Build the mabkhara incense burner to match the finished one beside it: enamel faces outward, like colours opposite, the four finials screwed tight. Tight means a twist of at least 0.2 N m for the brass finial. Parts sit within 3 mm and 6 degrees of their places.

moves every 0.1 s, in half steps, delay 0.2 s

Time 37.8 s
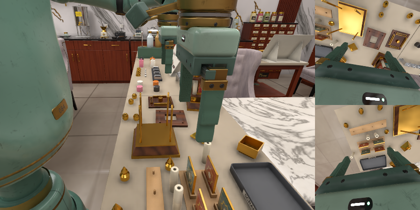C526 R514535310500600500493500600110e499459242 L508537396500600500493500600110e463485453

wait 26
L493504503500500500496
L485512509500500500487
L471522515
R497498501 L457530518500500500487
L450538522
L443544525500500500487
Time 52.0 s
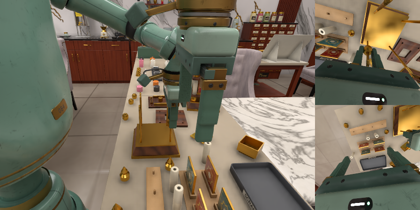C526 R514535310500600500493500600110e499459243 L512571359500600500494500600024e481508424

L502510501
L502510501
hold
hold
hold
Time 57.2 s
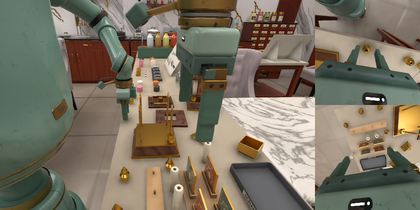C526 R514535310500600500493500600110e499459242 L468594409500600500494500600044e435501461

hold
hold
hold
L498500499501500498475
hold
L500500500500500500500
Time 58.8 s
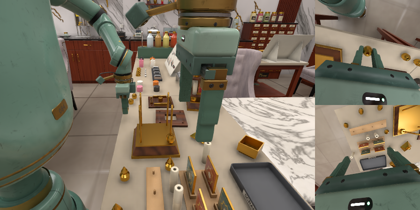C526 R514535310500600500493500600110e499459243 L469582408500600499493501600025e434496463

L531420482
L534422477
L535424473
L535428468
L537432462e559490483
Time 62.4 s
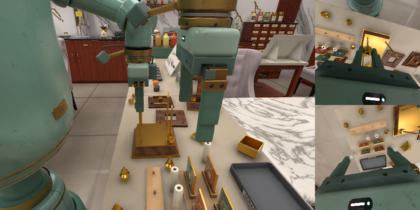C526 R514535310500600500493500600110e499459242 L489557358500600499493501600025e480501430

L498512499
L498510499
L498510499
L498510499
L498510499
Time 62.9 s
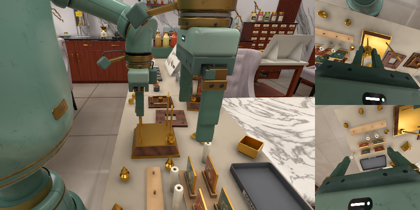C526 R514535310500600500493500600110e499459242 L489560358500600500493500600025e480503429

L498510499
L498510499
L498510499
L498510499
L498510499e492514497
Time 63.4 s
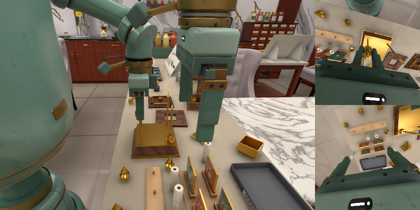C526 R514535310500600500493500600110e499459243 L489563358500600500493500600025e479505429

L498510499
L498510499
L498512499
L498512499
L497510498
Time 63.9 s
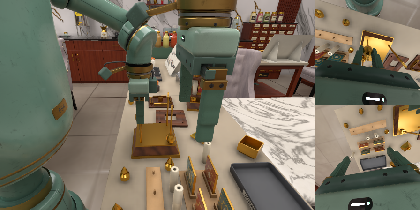C526 R514535310500600500493500600110e499458243 L489566358500600499493500600025e477508429

L497510498
L497510498
L497510498
L496510499
L496510499
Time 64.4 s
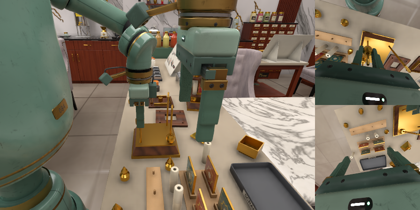C526 R514535310500600500493500600110e499458243 L489570358500600500493500600025e476510429

L497510498
L497510498
L496510499
L496510499
L497508498
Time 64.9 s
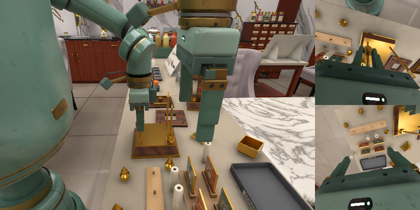C526 R514535310500600500493500600110e499458243 L489572358500600500494500600025e475511428

L497504498
hold
hold
L498498499500500500500
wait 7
L498500499500500500515
hold
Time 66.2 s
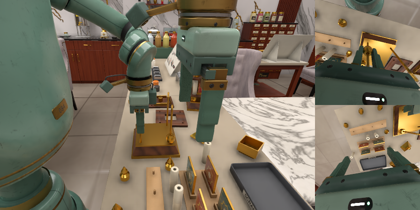C526 R514535310500600500493500600110e499458243 L489574358500600500494500600025e475512428

hold
hold
hold
hold
L499490502
L499480502500500500504
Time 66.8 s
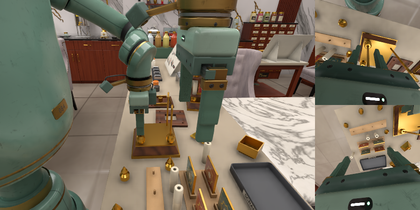C526 R514535310500600500493500600110e499458243 L489574357500600500494500600040e475512428

L499462502
L497444501
L497428501499500502500
L499420502
L500428512
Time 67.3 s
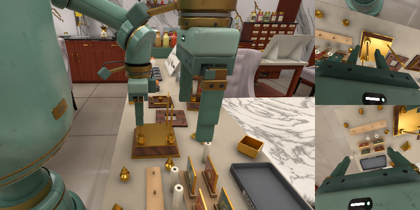C526 R514535310500600500493500600110e499458243 L489561358500600499494501600044e479504430

L500442526
L496464550
L493488572e452492562
L492502581
L492504585
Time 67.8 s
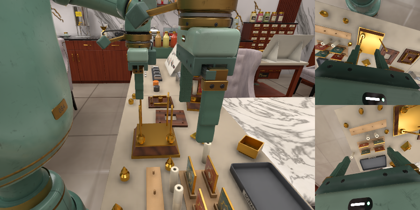C526 R514535310500600500493500600110e499459243 L488549368500600499494501600044e475494440

L495504585
L495504585
L492504585
L490508584
L486518579
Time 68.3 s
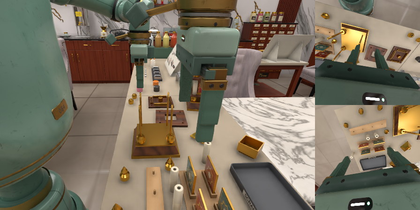C526 R514535310500600500493500600110e499459242 L486550392500600499494501600044e454491457

L482528574
L478536567
L477542561
L477544561
L477544564
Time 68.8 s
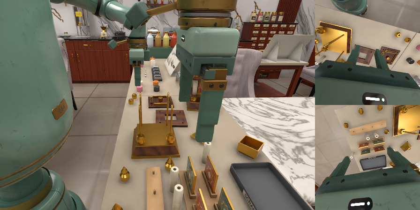C526 R514535310500600500493500600110e499459242 L481558412500600499494501600044e434486465

L476546566
L476546566
L476544570
L476542573
L476542570
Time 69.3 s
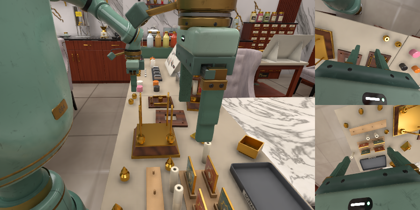C526 R514535310500600500493500600110e499459242 L475571431499600499494501600044e423482467

L476544563
L481552547
L489560531
L496558514
L499552502
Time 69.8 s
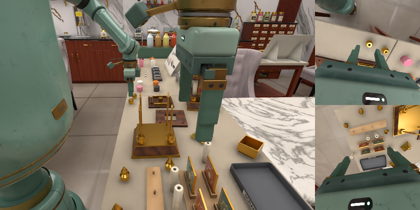C526 R514535310500600500493500600110e499459242 L469586446499600499494501600044e421482467

L499536497
L499520497
L500508500
hold
hold
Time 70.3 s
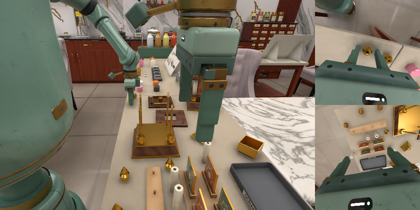C526 R514535310500600500493500600110e499459243 L469595446500600499494501600044e424487466

hold
L498500499500500500475
hold
hold
L500498500
hold
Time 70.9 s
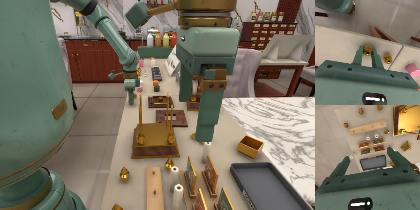C526 R514535310500600500493500600110e499459243 L469595446500600499494501600025e424487466

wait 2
L498490499
L498478499
L499460497
L503444492
L509436482501500498500
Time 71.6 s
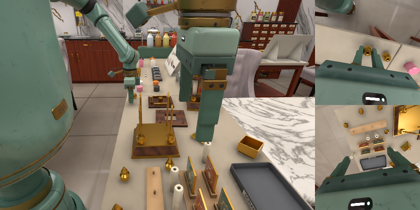C526 R514535310500600500493500600110e499459243 L469590446500600499494501600025e422484467

L517438470
L527440455
L533446445
L539450444
L539452444
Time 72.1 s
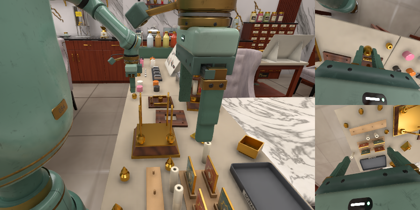C526 R514535310500600500493500600110e499459243 L475573436501600500493500600025e421481467

L537452440
L536452438
L538450439e555516488
L540450443
L539454444
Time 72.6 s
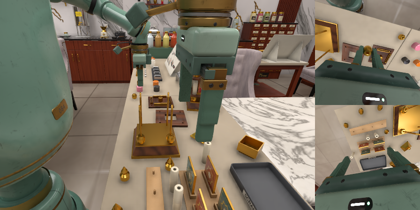C526 R514535310500600500493500600110e499459243 L486560420501600500493500600025e432486465

L536462442
L539466437
L544470433
L542480432
L540490431500500500500
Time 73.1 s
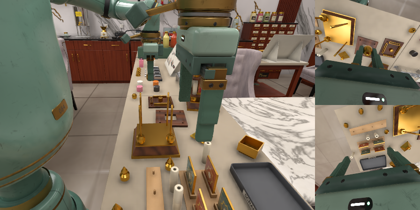C526 R514535310500600500493500600110e499459243 L497549403500600500494500600025e451489459

L542498429
L540502431
L533504438
L523506453
L511510476
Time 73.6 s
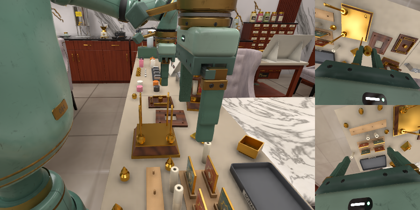C526 R514535310500600500493500600110e499459243 L508549384500600500493500600025e470492446

L500512493
hold
hold
hold
L499500502
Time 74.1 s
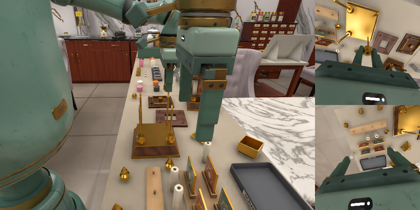C526 R514535310500600500493500600110e499459243 L510551381500600500494500600025e472494443

L502500504
L506500506
L504502505
hold
L498504499
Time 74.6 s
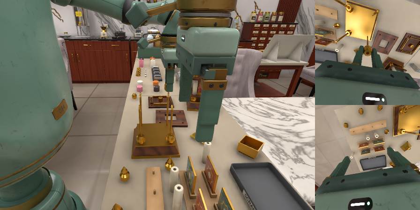C526 R514535310500600500493500600110e499459242 L510551382500600500494500600025e472494443

L498506499
L499508502
L499508502
L499510502
L499510502
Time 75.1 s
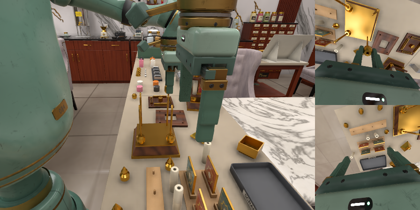C526 R514535310500600500493500600110e499459242 L510553382500600500494500600025e471495443

L499510502
L499510502
L499510502
L499510502
L499510502
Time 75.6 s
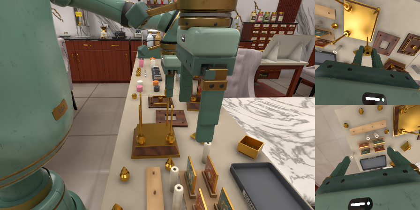C526 R514535310500600500493500600110e499459242 L510556382500600500494500600025e471497443

L499512502
L499510502
L498510503
L498512503
L501512503
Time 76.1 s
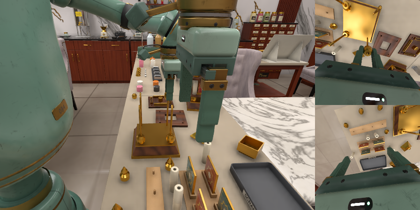C526 R514535310500600500493500600110e499459242 L511559382500600499494501600025e471499443

L501510503
L501510503
L501512503
L501512503
L501510503
